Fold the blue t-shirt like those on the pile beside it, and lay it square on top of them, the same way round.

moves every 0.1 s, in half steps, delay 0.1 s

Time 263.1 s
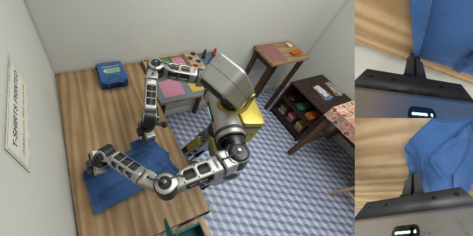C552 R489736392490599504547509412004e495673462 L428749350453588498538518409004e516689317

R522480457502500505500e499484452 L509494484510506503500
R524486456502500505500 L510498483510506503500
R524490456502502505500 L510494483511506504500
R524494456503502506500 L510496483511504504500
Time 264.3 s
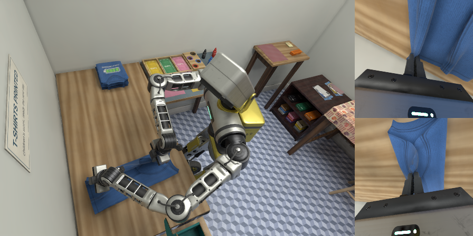C552 R504736365477597510544519412004e499670430 L434748340447582523527541413004e528692298

R516526472502502505500 L504510489508504502500
R514528476503500504500 L504508489508504502500
R513530477503500504500 L506508490508504502500
R510530478502500505500 L504508493507504504500
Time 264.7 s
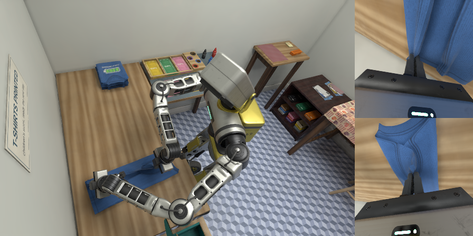C552 R507742359474596512542522412004e503673422 L435750338447579530523547415003e531694296

R508528482 L503508495507502504500
R508526486501500503500 L503508495508502502500
R506524490503500504500 L503508495506502501500
R505522491 L502508497506502501500
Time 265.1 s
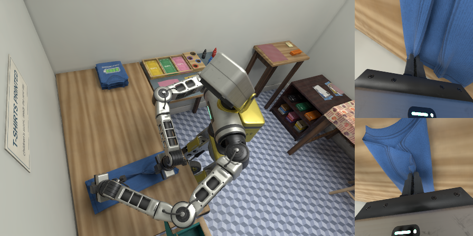C552 R509748355471595513542524412004e506676416 L436752336446576535520552417003e533696294

R504520493501502503500 L502506497505502503500
R502512497
hold
L501504498
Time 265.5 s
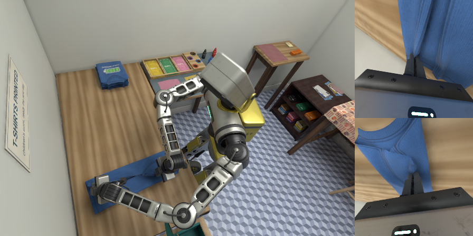C552 R509752354470594513540525412004e508679413 L436753336445575537519555418003e534697294

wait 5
R497502505502500501500 L501504503
R494504510 L500504504501502498500
R492504514503500502500 L498504503503502499500
R491504511 L498504503
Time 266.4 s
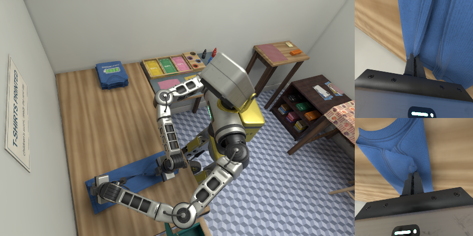C552 R509752355469594514540526412004e507679414 L436753336445575538519555418003e534698294

R495502509 L501506503500500500500
R497502505 L502508501497498498500
R498502499497500498500 L503506499493498496500
R499502497494498494514 L501504498490496494515
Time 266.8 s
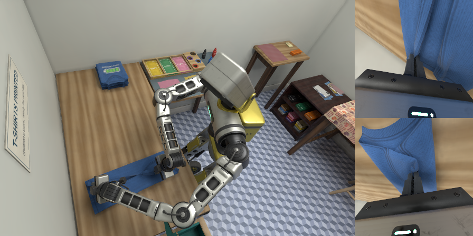C552 R508752358469594515540527413004e507678415 L436753337445575537519555418003e534698295

R501500498492498493504 L501500498486494492505
R504500497490498492504 L502500497483492490494
R503500495487498490500 L504500493479490488500
R503500495485496490514 L504500493477490487514
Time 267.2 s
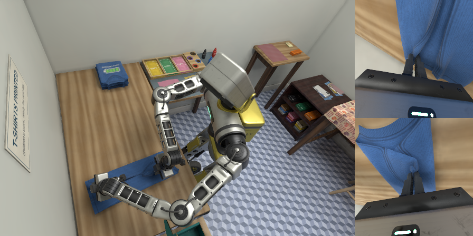C552 R508753357473596509542520412008e505679418 L436754336448581527525545414007e531695296

R504500493485496490500 L503498495477490487500
R505500491487496490511 L502496492477488487509
R503498490487498490500 L503496490476488489500
R505496491486498492500 L505494491478490490500
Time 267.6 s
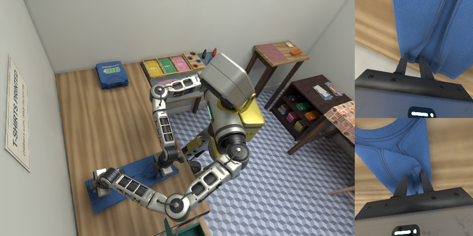C552 R509753355480598498546508411033e502680424 L437753335455589509536527411030e526691300

R503498495491498495500 L503496495486494492500
hold
hold
R500500500
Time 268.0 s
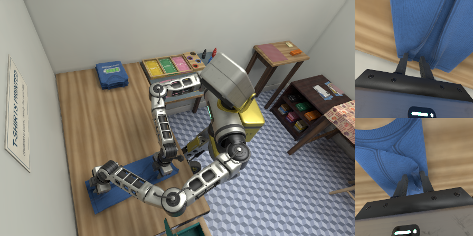C552 R509752354484598492547500412033e501681427 L438752333459591497541516410030e523689303

R500500500498500499503 L500500500500500500503
R501500498496500495500 L499504502493498496500
R501502498492498489495 L499506502484494491494
R503502499489498487500 L500504504481492489500
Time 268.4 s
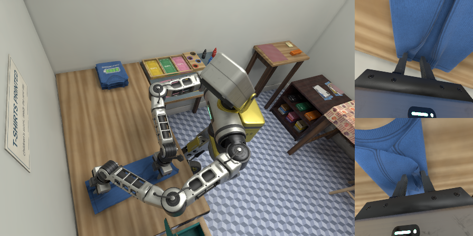C552 R509752354486599491547498412036e501681428 L438753333461592495542514410033e523689304

R503502499489498487500 L502504501480490491493
R504500497489498487500 L501502498480490491500
R502500497491498488500 L500502496481492489500
R505500496491498491500 L503500495483492490500
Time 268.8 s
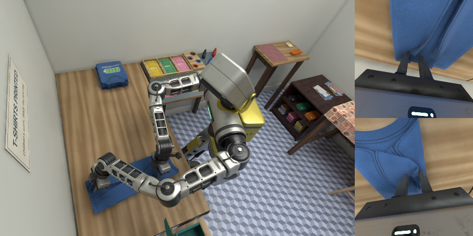C552 R510752354496598483548487413029e499684433 L438754333468593479548497413026e518688312

R506502494490498492500 L506500494483492490500
R508500490492498493500 L505498491483492490500
R507500488494500494500 L505498491483492490500
R510500485495500497500 L504498489482492492500
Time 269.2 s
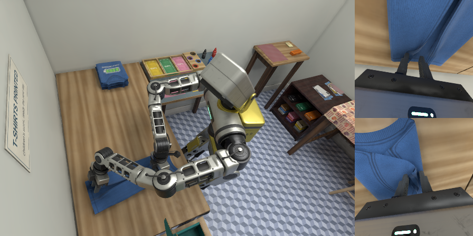C552 R511752353502597477548479415029e499686435 L438754332476591467552484416026e514687320

R513500484495500497500 L505496487483492493500
R514500483495500497500 L507496488486494492500
R512500482497500498500 L506498490486494492500
R511500481497500498500 L504500489488494493500
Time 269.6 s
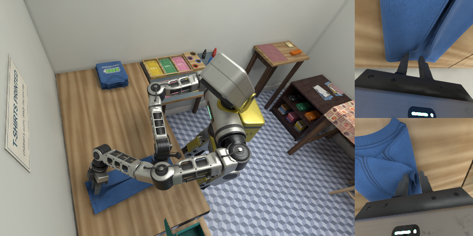C552 R514752349505596473547474416029e499688434 L440753329485587454556469423026e512687327

R511500481497500498500 L505498487491496495500
R513500480497498498500 L506498485495498497500
R513500480 L509496484495498497500
R511500481498500499500 L510496485
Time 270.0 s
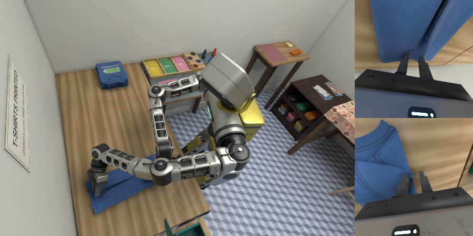C552 R516752345506595470547471417029e500689431 L441752327490584448557462427026e511687330

R510498483 L509496489500500500500
R510492487497500501500 L507492492503502502500
R508486490496500503500 L506482497507502504500
R505472491496500503500 L505470498509504505500
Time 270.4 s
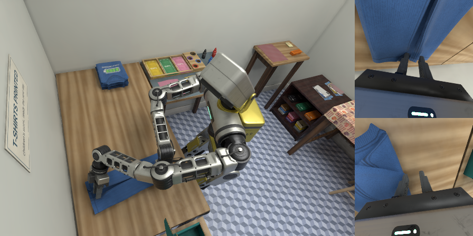C552 R519752341507595470547470417029e502689428 L443752324490584447557461428026e512686325

R508460490498500503500 L507462499509504505500
R507450492497500505500 L507452499510504506500
R505450496 L508450502509504505500
R501468498499500502500 L506468501505502503500
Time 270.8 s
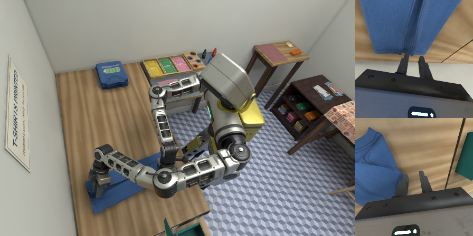C552 R520744339504594467548469418029e501685427 L444743324485587453556469423026e515681316

R500490500 L502490501
L500500500501500498500
hold
R499500502
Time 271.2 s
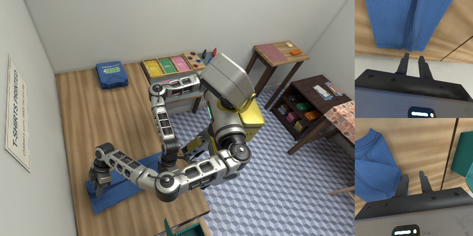C552 R520740339503594467548469418029e501682427 L445739324483588456555471422026e516679313

R494500510499506497500 L498502503503496502500
R488498521497512496500 L496502507506492501500
R484498528497516494500 L496502511509488500500
R483496530498518492500 L497500514509488500500
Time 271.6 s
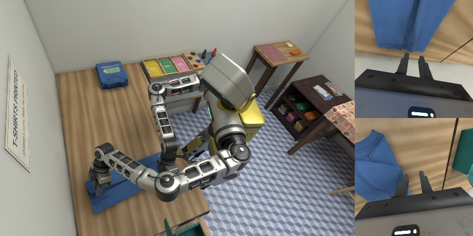C552 R519739341503594466544468416029e500682430 L445739325484589457558473423026e516679314

R483496531498518492500 L495502513509486500500
R481496535498520492500 L494502515511486501505
R479496538496522491500 L495502518511484501500
R477494538496522491504 L497502517511484501497
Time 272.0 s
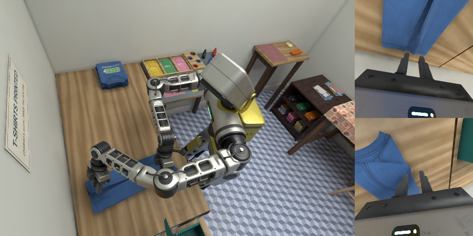C552 R515738348503593463530464412029e497683439 L444740328488592463565479427031e514680317

R476494539496524491500 L497502519512484502500
R476496544497524489497 L494502519512482502500
R473496544495526488500 L494502519512480502500
R471496544495528488500 L493502521512480502500
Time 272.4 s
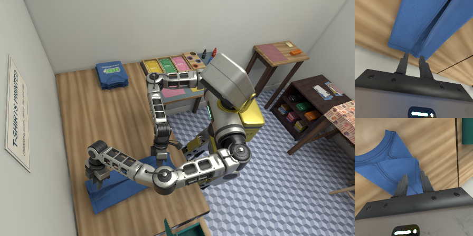C552 R510737357503591460511460409030e496684450 L443740332491595470575486435028e513680320

R470496545495528488500 L493500521515480502500
R468496549495528488500 L493500521515480502505
R467494548495530488500 L494500524517478503500
R464494544496530486503 L494500524516478504503
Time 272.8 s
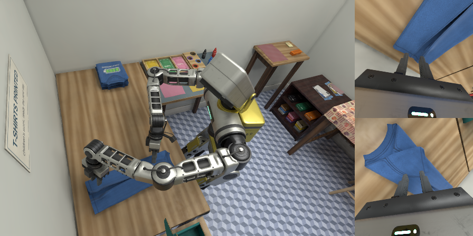C552 R503736367502589455488456411030e496686464 L441740337494597479584494446028e512681324

R462496543496530486500 L494500524516478504500
R461496542493532487500 L493502526515478502500
R461496542493532487500 L490502526517476503500
R459496541494532485500 L492500527517476503500
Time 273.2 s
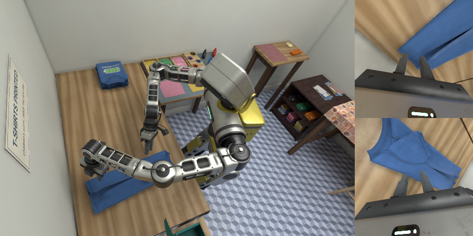C552 R495735376500588452464455418033e499687475 L440740342494599489592501461031e511682326

R455498539496534486500 L493500526517476503500
R454498538496534486500 L493502526517476503500
R451498535494534485505 L491502525517476503505
R450498532494534485500 L491498525517476503503
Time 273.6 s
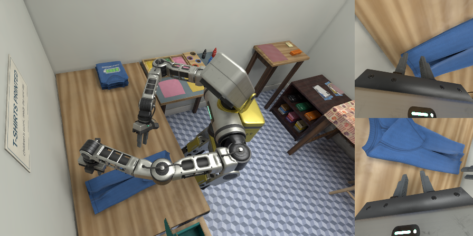C552 R486734385497586449440457432033e502688484 L438740348493600501598507479031e511683328

R450500529493534487497 L490498526519476503500
R448500528493534487500 L490498526519476503500
R445502524494534485500 L490500526517476503500
R445502520494534485500 L491500525517476503500
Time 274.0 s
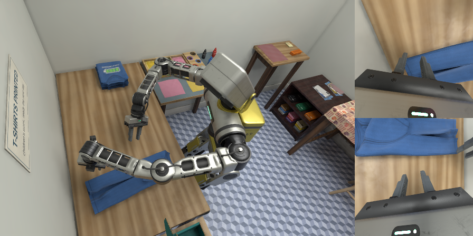C552 R474734392492584446421462452035e505688489 L436740353490599513599511498034e511684328

R446502516493532487500 L491500525517478503500
R445502513495532488500 L489498524517478503505
R445504513495532488505 L489500524517478503500
R443504512495532488503 L489502524517478503500
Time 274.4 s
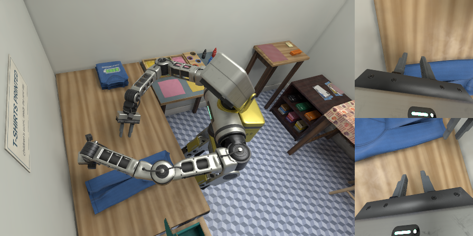C552 R462735395488583445408470475035e505689489 L433740359485596523598512517039e512685328

R446504511495530488500 L490500522515478502500
R448504508495528488500 L488498521515478502500
R448504508495528488500 L489498519515478502500
R448504508495528488500 L490500517515480502503
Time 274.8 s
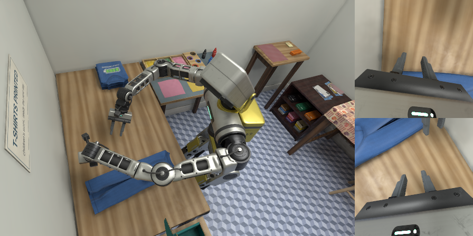C552 R452736397484582445403477495038e503690485 L431740363480593530594510532039e512687327

R450504504494528490500 L492500518512482502500
R452504501496526491500 L492498518512482502500
R452504501496524491500 L490498517512482502497
R453506502496524491504 L491500516512484502500
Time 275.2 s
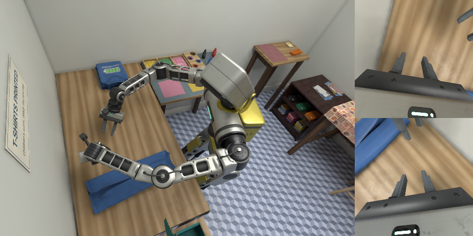C552 R440737398479582446403487518038e501690480 L429740368473589537587507549042e513690326

R456506501498522492500 L494500515511486501500
R459504500497520494497 L494498515511486501500
R463504500497520494500 L493498512511486501500
R467504502497518494500 L495498513509486500500
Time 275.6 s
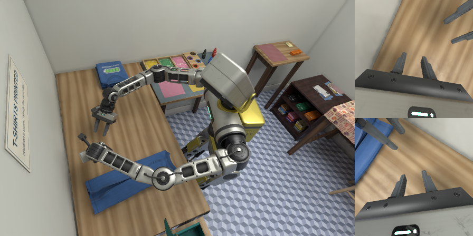C552 R430738398476582448406494534039e499690473 L427739371467585541581503559039e514691325

R470504501497516494500 L495498513508488502500
R474504502498514495500 L496500511508490502500
R484502500499508497500
R496500500500504500504
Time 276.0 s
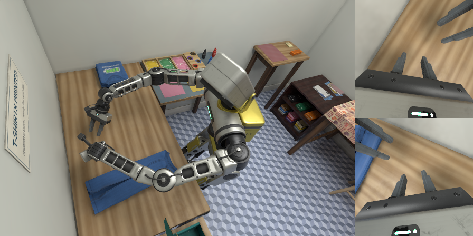C552 R423739399474582449411500546039e498690467 L426739374462582543575500566039e514693324

R500500500
R500500500500500500497
hold
hold
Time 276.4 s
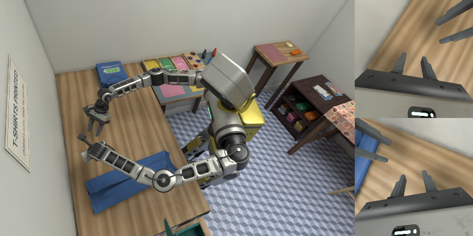C552 R423739399473582449412500547040e498690466 L426739374462582543575500567039e514693324

B500500501
B500500509
B500500524
B500500541
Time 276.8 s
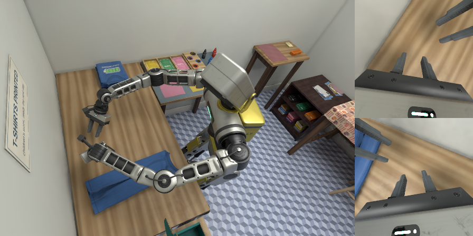C552 R423739396474582449411500546040e497690465 L427739371461582542573500568039e515693323

R500500496 L500500496 B500500555
B500500564
R501500498 L501500498 B500500567
R500500500 B500500566
